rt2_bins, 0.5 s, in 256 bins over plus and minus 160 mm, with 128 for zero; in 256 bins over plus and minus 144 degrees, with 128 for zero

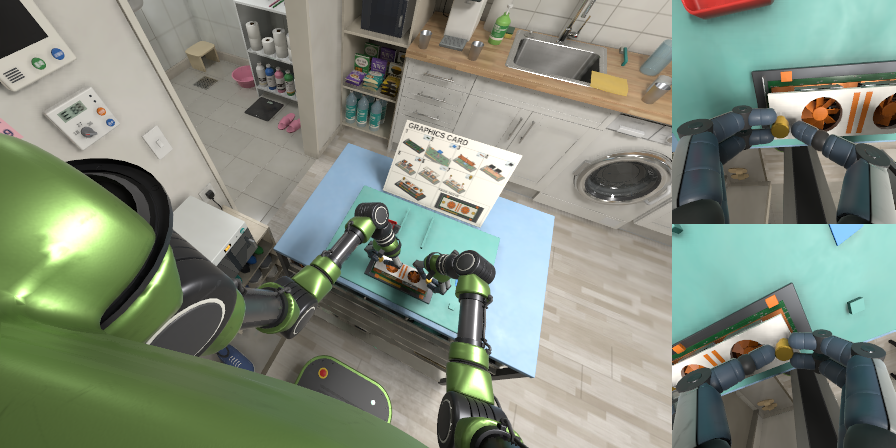R 518 -90 77, -2 -1 -100, -35 -94 2, 12, tips 0 -17 128, 12 13 129, -12 13 129. L 519 75 76, 1 1 -100, -17 -99 -1, 15, tips 0 16 128, 12 -16 129, -12 -17 130. Base. Camera 95 32 956, 47 24 -85, 46 -89 0

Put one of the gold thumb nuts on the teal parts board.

0 129 128 128 128 128 114 228 128 127 129 128 129 129 128 126 129 127 128 128 128 128 113 240 128 126 129 128 129 129 128 131 128 128 128 128
